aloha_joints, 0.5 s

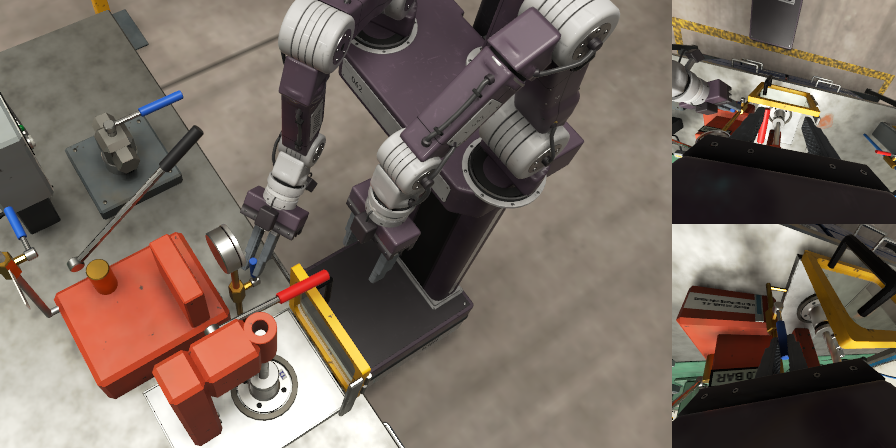R joints -28 60 121 1 -42 0, 470 30 1059, 58 30 -76, -46 89 0, 14. L joints 1 3 130 0 39 -1, 351 191 1271, 14 0 -99, 0 100 0, 64. Torso joints 928. Camera 705 507 2280, -31 -34 -89, -83 55 7
[0.010, 0.057, 2.274, 0.003, 0.672, -0.013, 0.58, -0.490, 1.051, 2.116, 0.010, -0.741, 0.008, 0.13, 0.928]

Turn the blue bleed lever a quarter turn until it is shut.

[0.010, 0.057, 2.273, 0.003, 0.672, -0.013, 0.59, -0.471, 1.051, 2.131, 0.022, -0.748, 0.232, 0.00, 0.928]
